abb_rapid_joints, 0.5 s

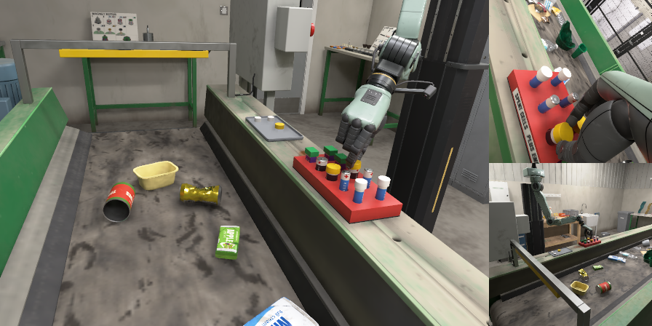R joints -48 15 89 -15 -66 9, 518 421 273, 13 -10 -99, 79 61 4, 13, tips 19 35 148, 20 79 150, 8 53 76, -14 51 68. Torso joints 827. Base. Camera 997 1055 590, -29 -86 -41, -95 30 5
MoveAbsJ [-47.7,14.5,88.6,-15.1,-65.7,8.7], vmax, fine, tool0;
g_MoveTo 12.6;
Set_thumb [19.2,34.6,148.3];
Set_index [20.3,79.3,149.6];
Set_middle [8.4,53.5,76.4];
Set_ring [-13.9,51.1,67.7];
Set_torso [826.8];
Set_base [0.0,0.0,0.0];

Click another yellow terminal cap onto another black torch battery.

MoveAbsJ [-48.9,14.6,87.7,-17.9,-65.1,9.2], vmax, fine, tool0;
g_MoveTo 0.0;
Set_thumb [20.8,49.1,144.3];
Set_index [22.2,65.4,145.9];
Set_ring [-13.8,51.1,67.6];
Set_base [-0.2,0.0,0.0];
